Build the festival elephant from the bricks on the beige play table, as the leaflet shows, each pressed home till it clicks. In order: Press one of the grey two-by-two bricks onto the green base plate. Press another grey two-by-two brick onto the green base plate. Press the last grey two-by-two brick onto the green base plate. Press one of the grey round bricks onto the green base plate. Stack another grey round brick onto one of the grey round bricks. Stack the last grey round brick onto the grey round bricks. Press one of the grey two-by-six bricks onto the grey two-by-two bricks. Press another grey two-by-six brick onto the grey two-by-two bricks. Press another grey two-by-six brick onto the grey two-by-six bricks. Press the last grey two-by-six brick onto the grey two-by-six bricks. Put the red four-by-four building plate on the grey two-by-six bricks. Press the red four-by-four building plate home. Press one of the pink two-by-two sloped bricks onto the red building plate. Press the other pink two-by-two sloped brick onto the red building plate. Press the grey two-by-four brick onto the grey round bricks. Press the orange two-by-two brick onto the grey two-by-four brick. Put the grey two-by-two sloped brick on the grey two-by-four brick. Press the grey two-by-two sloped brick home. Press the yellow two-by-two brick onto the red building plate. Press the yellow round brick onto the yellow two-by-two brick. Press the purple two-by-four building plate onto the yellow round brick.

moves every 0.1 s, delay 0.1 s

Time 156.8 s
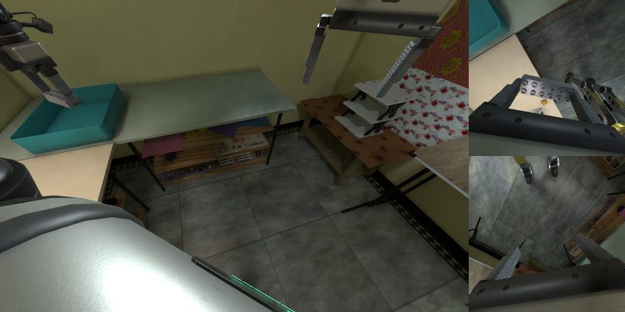C550 R546536323500600500409500542110e588510273 L379558352500600499592500461095e378522283 E525550

B449498528
L499500499 B441498531
R499499499 B437498534
B434498536
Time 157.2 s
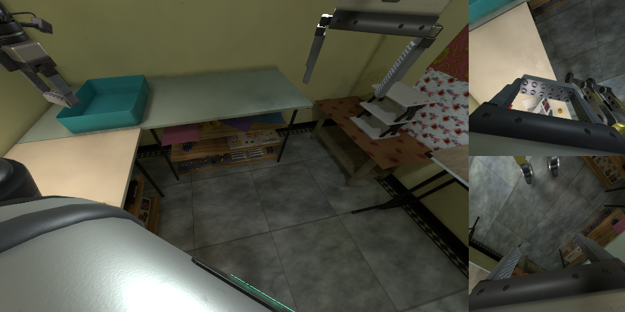C550 R546535324500600500409500542110e588510274 L379558353500600500592500461095e378522283 E525550

B434498536
B437498534
B443498531
B450499528
